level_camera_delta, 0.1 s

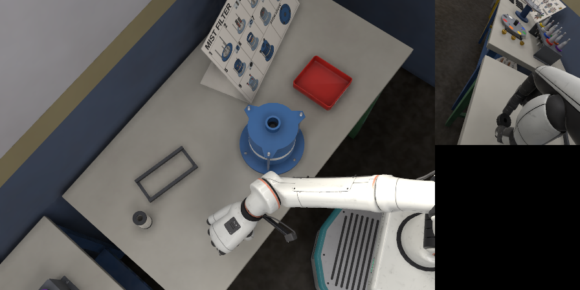R -76 1380 162, -1 100 1, -84 0 -54, 10, tips 21 45 176, 22 89 178, 10 64 89, -14 61 79, -31 60 72. Camera 2308, -9 95 31, 100 9 0

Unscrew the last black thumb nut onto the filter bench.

R500524501500500501490t501513496i502486496m500500500r499500500l501500500
